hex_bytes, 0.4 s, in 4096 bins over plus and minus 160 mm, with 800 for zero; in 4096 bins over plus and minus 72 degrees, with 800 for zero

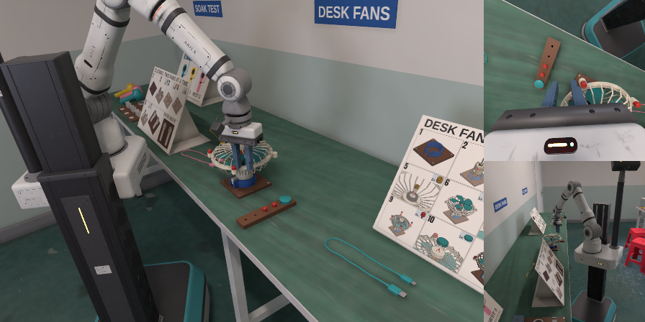R -43 460 856, 0 100 0, -87 0 50, 24. Base. Camera 603, -5 46 88, 99 11 0

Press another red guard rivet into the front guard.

84266C9617F78019A6C4B800800800
